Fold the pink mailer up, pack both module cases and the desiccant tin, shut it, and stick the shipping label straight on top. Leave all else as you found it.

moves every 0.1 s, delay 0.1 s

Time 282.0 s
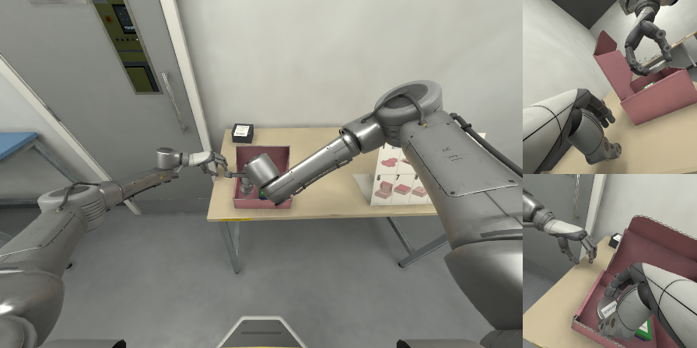C545 R484633362478597500500500600044t514520634i526577635m507583635r489576632e575544332 L451647400555583510420556480032t515472634i524424635m507424635r488423632e393593311 E500545

Rt496522495 L502503511504509498500i500500501m500501500e570512530
Rt496522495r500497499 L502499505503506499500e551507520
Rt496522495 Li500501500e525502510
Rt496522495 L502496497
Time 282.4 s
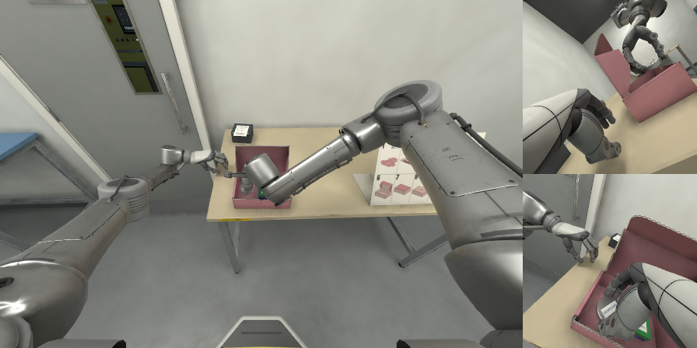C545 R484633362478597500500500600044t514520634i526577635m507583635r489576631e574544332 L451647403557581509420558488034t514474634i524424636m507424635r488424632e410595318 E500545

Rt496522495
Rt496522495
Rt496522495r501498500
Rt496522495
R502499499t496522495
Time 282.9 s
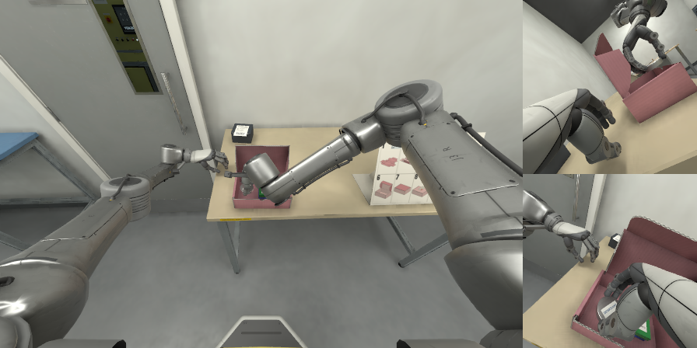C545 R484633362478597500500500600044t514520634i526577635m507583635r489576632e575544332 L451647403557582509419558487034t514474634i524424636m507424635r488424632e411595318 E500545

R503499499t496522495r500497499
Rt496522495
Rt496522495
Rt496522495
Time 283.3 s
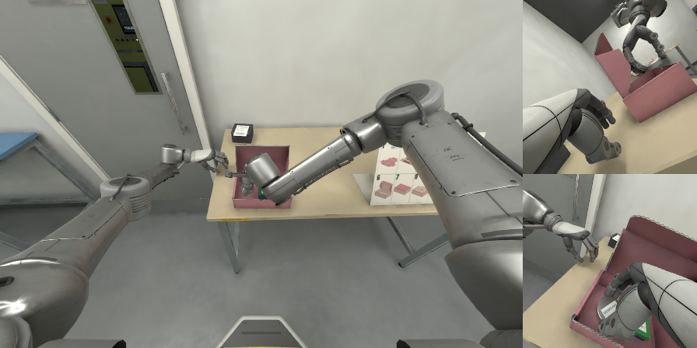C545 R484633363478597500500500600044t514520634i526577635m507583635r489576631e575544332 L451647404557582509419558487034t514474634i524424636m507424635r488424632e411595319 E500545

Rt496522495r500498500
R501500500t496522495
R500510512t496522495
R499524527t496522495r501497499
R499539529t496522495e489532502
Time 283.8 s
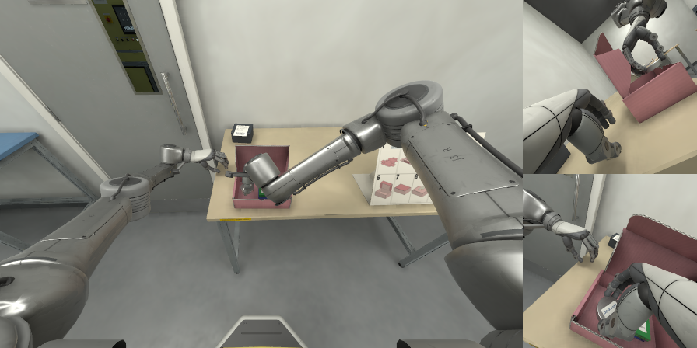C545 R484638368478598500500500600044t514520634i526577635m507583635r489576632e574548333 L451647404557582509419558487034t514474634i524424636m507424635r488424632e411595319 E500545

R500547522t496522495e489538501
R500542511t496522495r500498500e493536499
R502530503t496519496i498492499m500492498e494528499
R502514499t498508499i499497500m500496500r500499500
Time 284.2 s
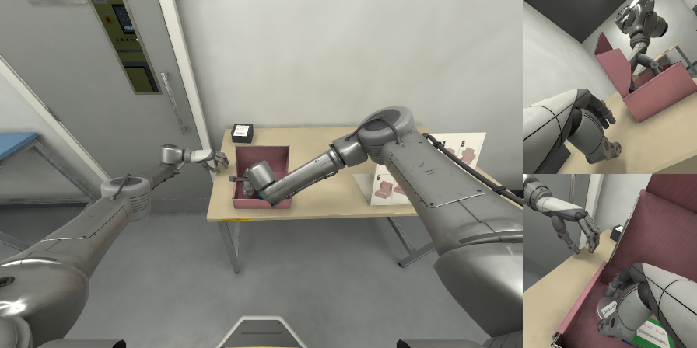C545 R484654374478598499500501600044t514520634i525578635m507583635r489576632e571560332 L451647403557582509419558487034t514474634i524424636m507424635r488424632e411595318 E500545

R501505498t500499500i501500500m500501500r500500499
Ri500500499r500501500
Ri500501500
Rt500500499i500501500m500501500r500502500
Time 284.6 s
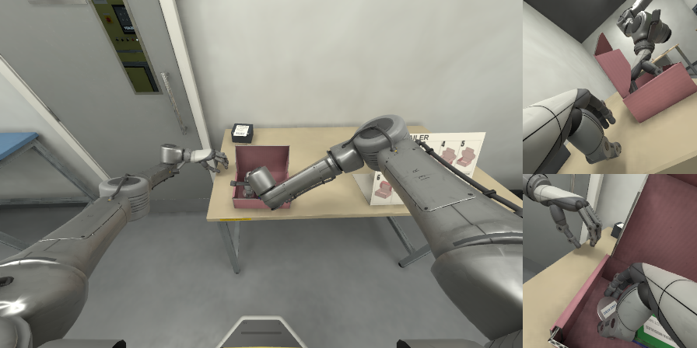C545 R484656374478597500500500600048t513518634i526579635m507584636r489577632e571561333 L451647403557582509419558487034t514474634i524424636m507424635r488424632e410595318 E500545

Rt500498500i500503500m500502500r500503500
Rt499495500i500507500m500506500r500507500
Rt499492500i499511500m500508500r500513500
Rt499493500i499510500m500507500r500513500
hold
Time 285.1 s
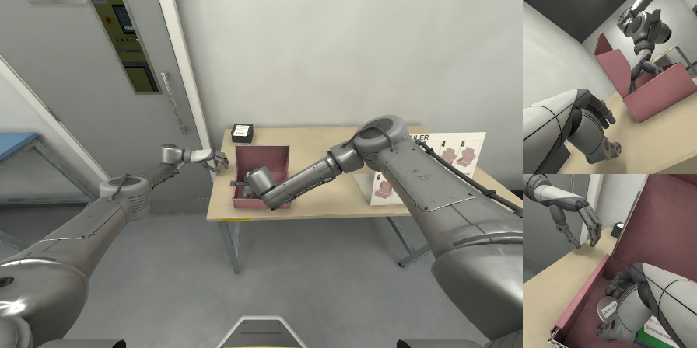C545 R484656374478597500500500600062t512512634i525589635m507591636r489588632e571561333 L451647403557582509419558487034t514474634i524424636m507424635r488424632e410595318 E500545

Rm500501500r500503500
Rm500499500
hold
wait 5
R502483498500500498500 L518501494
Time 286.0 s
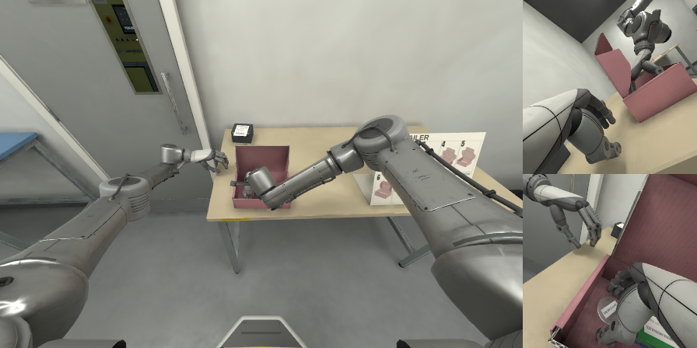C545 R484656374478597500500500600068t512509634i525592635m507593636r489593632e571561333 L451647403557582509419558487034t514474634i524424636m507424635r488424632e410595318 E500545

R503470497500500494500 L535505492
R504468496500500490500 L544506491
R505476494500500487500e478465503 L543505492e507504500
R506477490500500487500 L542505491e508507499
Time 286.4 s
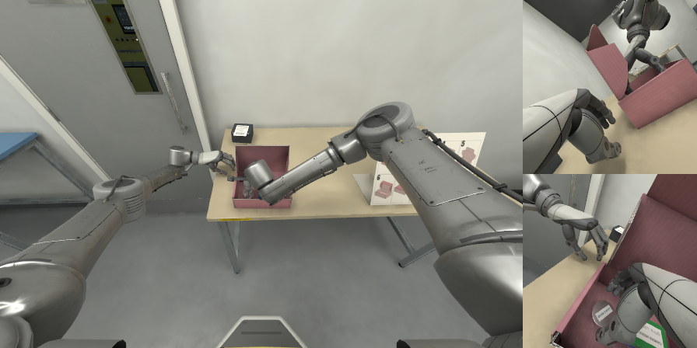C545 R485646373489599500500500600068t512509634i525592635m507593636r489593632e567549334 L466650402557582509419557487034t514475634i524424636m507424635r488424632e408596317 E500545

R507473486501500489500 L537504489e506507498
R513464480503496493500 L524502491e505506499
R520457476506492497500t500502500i500498500m500498500r500499500 Le506503501
R526454474507490500500t500504500m500499500r500496500
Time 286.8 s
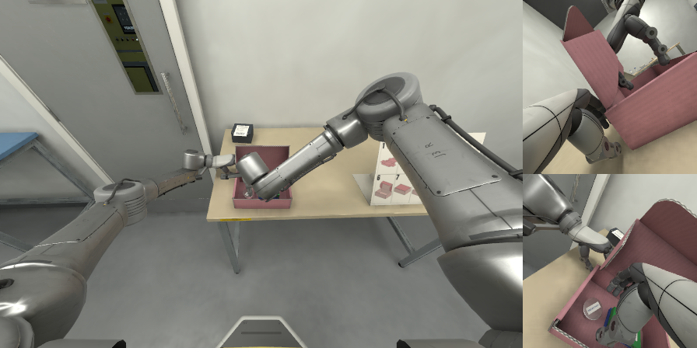C545 R491632366499600505495495600067t512509634i525592635m507592636r489593632e569535332 L476652399557582509419557487034t514475634i524424636m507424635r488424632e408597316 E500545

R527454474508490501500t501514499i500493500m500496499
R526454475507490501500t500502500i500498500m500498500r500498500e538468484
R524453477507490501500e537467481
R520450483505489501500e539466477
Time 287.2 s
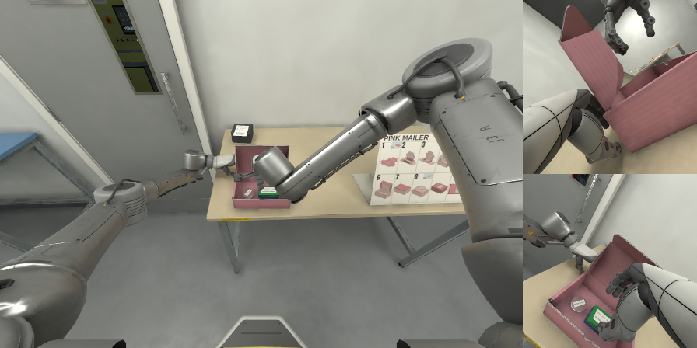C545 R500613357496599516481484597058t513514634i525588635m507589635r489590632e584522326 L476652399557582509419558487034t514475634i524424636m507424635r488424632e407597316 E500545

R515447492502489503500e539468474
R508447505498489504500e534465472
R501448516494490505500e524465473 L501499498500500501500
R493454527493490506500e510470479
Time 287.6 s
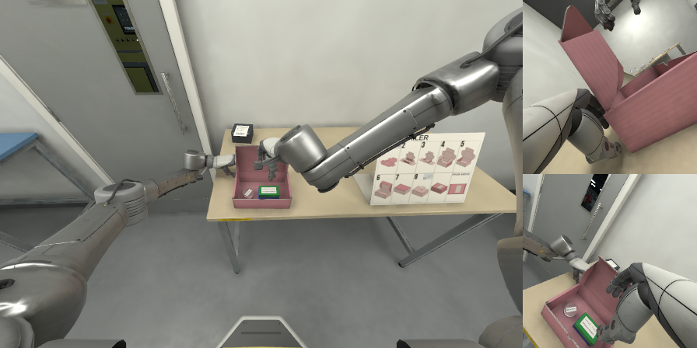C545 R503593358489598513467484593060t512513634i525589635m507589636r489590632e597509316 L476652399557582509419557487034t514475634i524424636m507424635r488424632e407597316 E500545

R486461534493490506500
R480478540495492505500
R474493545496494505500
R472503548497495504500
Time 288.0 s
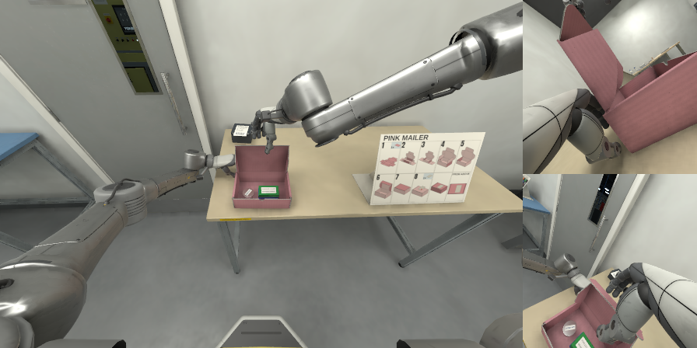C545 R497583371481598504458489590060t512513634i525589635m507589636r489590632e592502315 L476652399556582509419557487034t514475634i524424636m507424635r488424632e407597317 E500545

R473506548497495504500e456506520
R480514542500497503500e465516520
R488522534504500503500t500498500i500502500m500502500r500502500e484535522
R496522517509503505500t499497500i500504500m500503500r500503500
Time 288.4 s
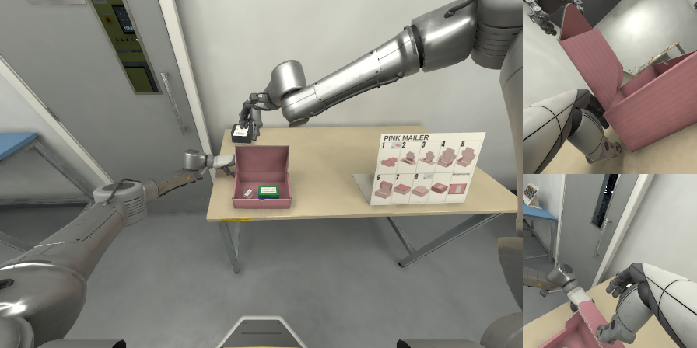C545 R487587389477597499453490588060t512512634i525589635m507589636r489590632e580507322 L476652399556582509419557487034t514475634i524424636m507424635r488424632e408597316 E500545

R502516500514505507500
R505512481513504507500
R503512467510501506500t500502500i500498500m500498500r500498500
R500514460507498504500t500504500m500499500
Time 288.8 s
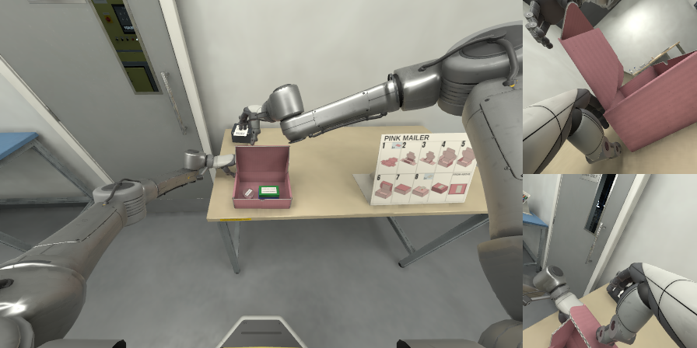C545 R486593388470594515458473587066t512510634i525592635m507592636r489593632e592528324 L476652399556582509419557487034t514475634i524424636m507424635r488424632e407597316 E500545

R500518460505497502500t501511499i500494500m500497499e517531499
R500521462503495501500t500499500i500499500m500499500e514525498
R500523465501495501500e509524499
R500526473494498498500t498491501e499511502
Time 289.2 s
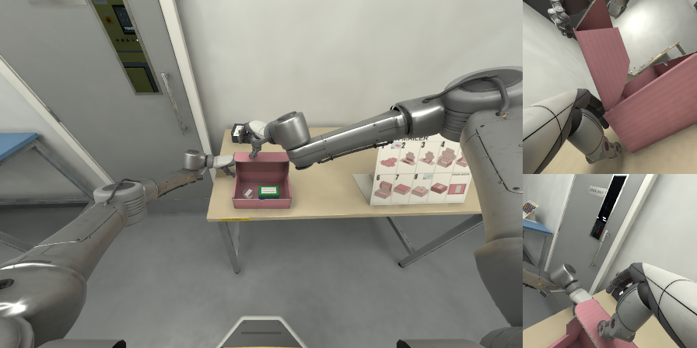C545 R487600374467592520455466582055t513518634i525589635m507590635r489591632e599539324 L476652399556582509419557487034t514475634i524424636m507424635r488424632e407597316 E500545

R499527482487502495500t499493500e485495506
R498528487484504493500t499492500i500502500m500502500r500502500e477487508
R499531489484505493500t499497500m499502501r500501500e476490508
R501536492491507496500t500497500i500505500m498509502r500504500e487512507
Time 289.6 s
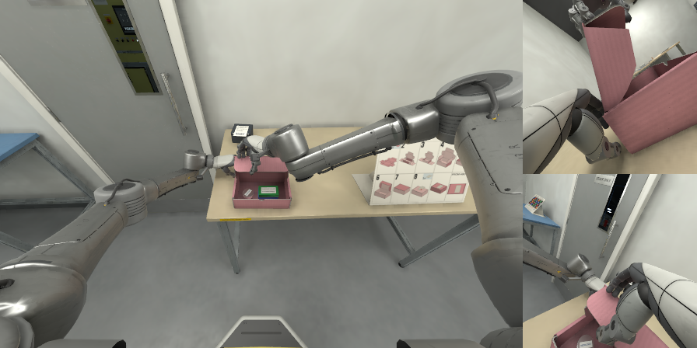C545 R485609367472596506455481587063t512508634i525591635m509585632r489592632e593536327 L476652400556582509419557487034t514475634i524424636m507424635r488424632e408598317 E500545

R504538495501508500500t500498500i500505500m499517504r500505500e498538505
R506539498509506503500i500509500m497523504e506555502 Le501501501
R507537503513503505500t501503500i499506501m498521505r500498500e511560497
R502524499515496507500t500502500m498501501r500499500e515553492 Li502501500
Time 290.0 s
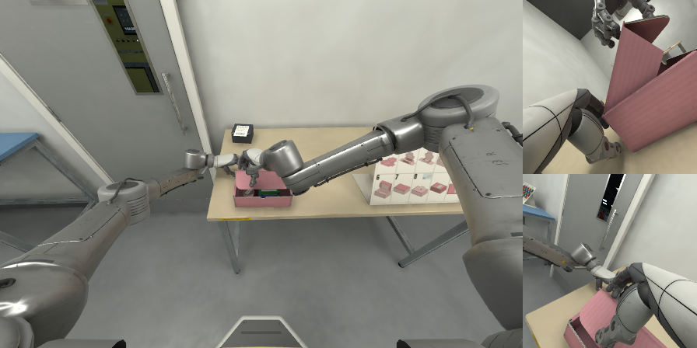C545 R486622364470594515462474589076t511506634i525596635m507600636r489596632e595552326 L476652399556582508419557486034t514475634i524424636m507424635r488424632e407597316 E500545

R502514497515494506500t500508500i500493500m500489499r500496500 L500497496
R502506497510495504500t500508500m500489499r500494500
Rt500507500i500495500r500493500
Rt500507500i499495500m500497500r500494500
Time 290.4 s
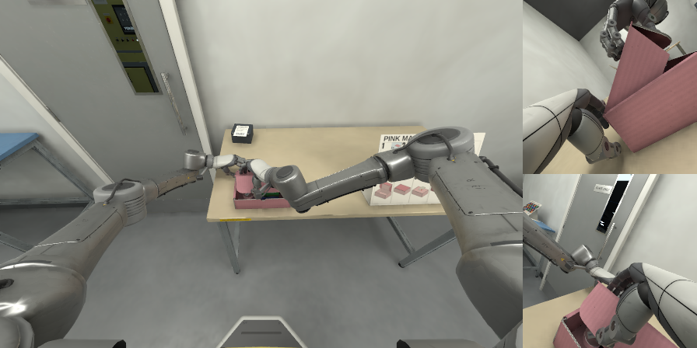C545 R486626364464590526458460581066t512509634i525592635m506590635r489590632e599564324 L476652399556582509419557487034t514475634i525425636m507424635r488424632e407597316 E500545

Rt500507500m500497500r500496500 Li501499499
Rt500507500i500495500m500497500
Rt500507500m500497500r500498500
R501501499501499500500t500507500i500495500 Li500498500
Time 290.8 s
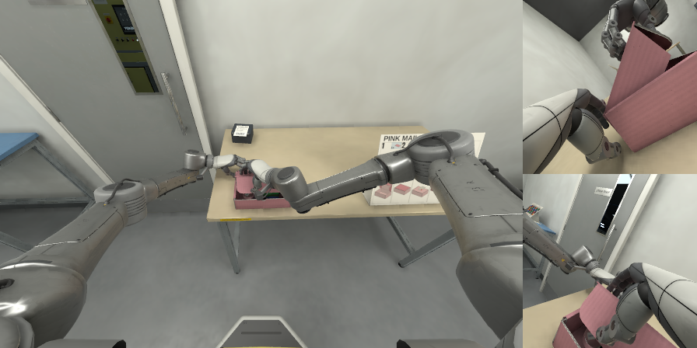C545 R486627364463590525458460581062t512511634i525590636m506588635r489585632e599565324 L476652399556582509419557487034t514475634i526425635m507424635r488424632e408597316 E500545

R503508499502496500500t500506500r500498500 Li500498501
R505515498502493500500t500507500m500497500
R505515496499492498500t499506500 Li500499501
R505510495495493495500t500505500m500497500
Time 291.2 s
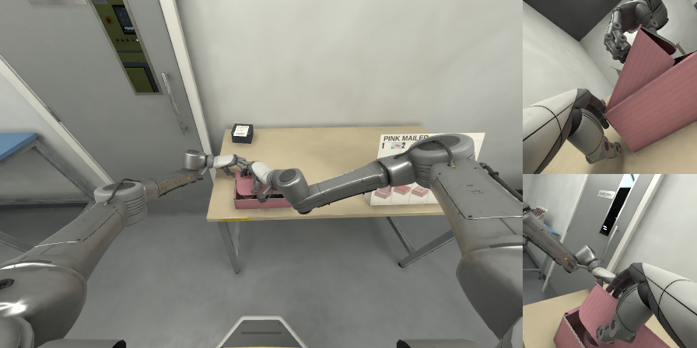C545 R487631363462590524452459577058t512513634i525588636m507587635r489583632e602568322 L476652399556582509419557487035t514475634i525423636m507424635r488424632e408597316 E500545

R510504495493497492500t500501500i500499500m500499500e497471506
R518500496492501490500t500499500i500501500e497462506 Li499500500
R524498497492504489500m500499500e497458505
R526497496492505488500t500499500m500497500 Li500501500
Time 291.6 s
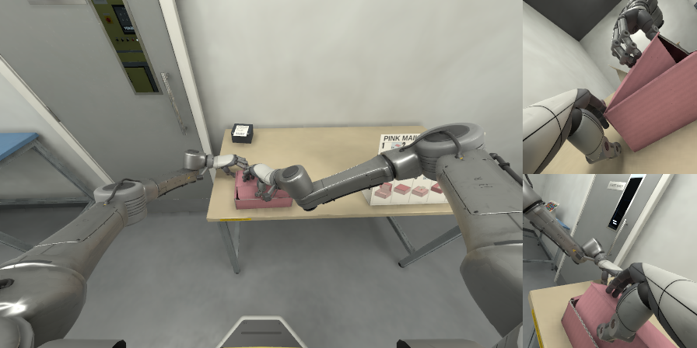C545 R494632361473595514447473581060t512513634i525589636m507589636r489583632e601554324 L476652399556582509419557487035t514475634i524423636m507424635r488424632e408597316 E500545

R526497496493505488500t500499500m500498500
R524497497493505488500t500498500i500502500m500499500r500502500
R524498497493505487500t499494500i500505500m499503499r500505500
R523499496493505488500t499492500i500508500m499509499r500511500 Li500501499
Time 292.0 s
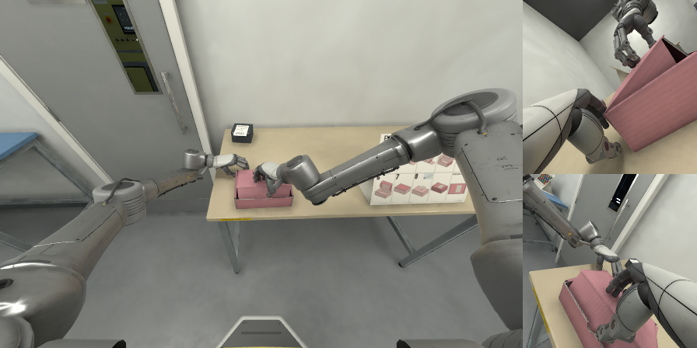C545 R503631360487599507450488586062t512512634i525590636m507590636r489584632e599539324 L476651399556582509419557487035t514475634i525424636m507424635r488424632e407597316 E500545

R519502491494504490500t498490500i500510500m499512499r500516500e490475501
R513506486496503493500i500508500m500512500r500513500e491488502
R506512482i499504500m500506500e495503503
R501516481e496513504
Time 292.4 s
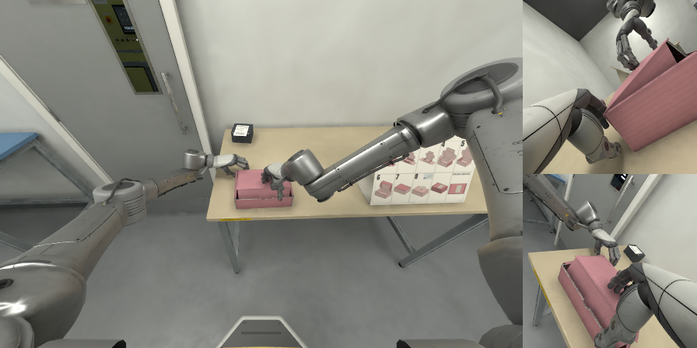C545 R511633356499600501454499589088t510501634i525604635m506606635r489601632e597534324 L476652399556582509419557487034t514475634i525425635m507424635r488424632e407597316 E500545

R499518484m500498500 Li500499501
R498517489i500498500m500497500
R499511493i500498500m500496501
R500504497i500498500m500496501
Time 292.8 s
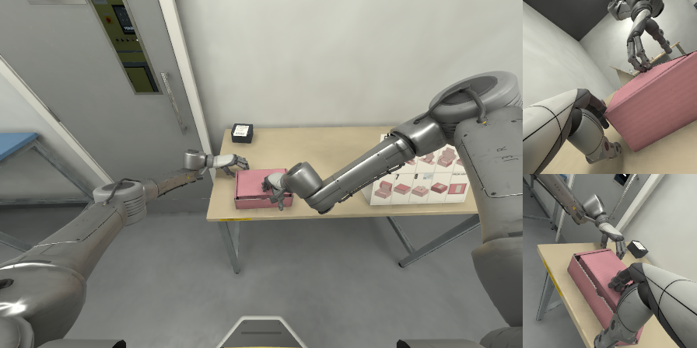C545 R510639351500600500454499589087t510500634i525602635m506605634r489602632e597540325 L476652399556582509419557487035t514475634i525424636m507424635r488424632e407597316 E500545

Rm501495501
Rm501494501
R501499499m501494501 L498497498
R506485500m501493501 L484487497499497503500
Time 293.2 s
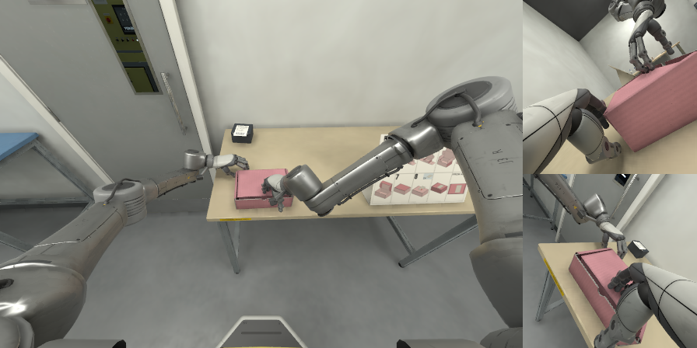C545 R510639351500600501454499589085t510500634i525601635m507602635r489602632e597540325 L475651399556582509419557487035t514475634i525424636m507424635r488424632e407597316 E500545

R512469502e508468491 L468476495498494506500t500498500i500503499m500502500r500502500
R521461505m500499500 L460467485498490510500t500496499m500501500
R526466506m500502500 L463465474497488512500t501490498i500506499m500502499
R521480505 L466465468496486513500t500499500i500500501m500501500
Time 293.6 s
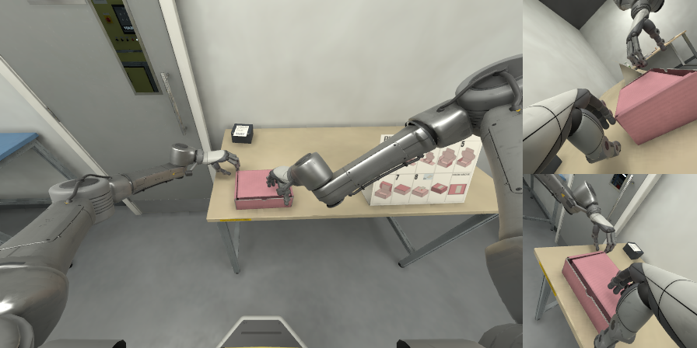C545 R518627353500600500454500589084t510500634i525601635m507599636r489602632e605528319 L462642394544589512415545475027t515470633i525427635m507426635r488425632e385584309 E500545

R510492502m500502500 L471467470496487512500t500498500i500501500m500501500
L481480481497492508500t499504501i500498500
R500500500 L492492493i500499500
hold
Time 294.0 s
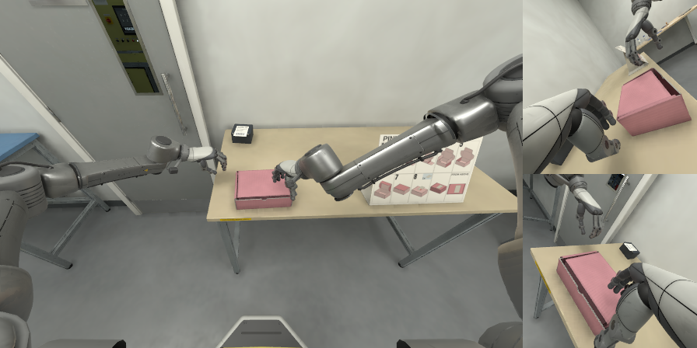C545 R520625354500600500454500589085t510500634i525601635m507601636r489602632e606526318 L453633387531594514414534462028t515471634i525427635m507427635r488426632e371569303 E500545

hold
hold
hold
L501498497
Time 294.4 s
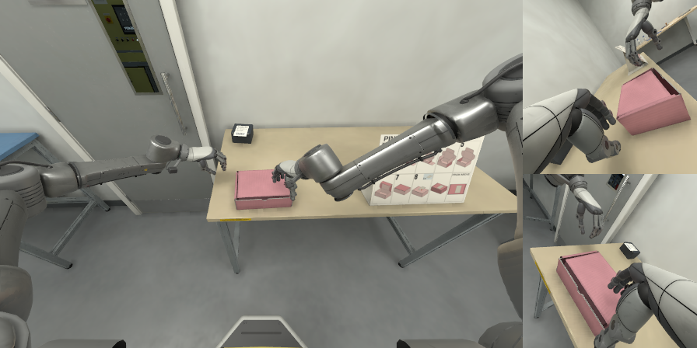C545 R520625354500600500454500589085t510500634i525601635m507601636r489602632e606526318 L453633387531594513414534463029t515472634i525426635m507427635r488426632e371570303 E500545

R501499498
hold
L501499499
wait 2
B502499500
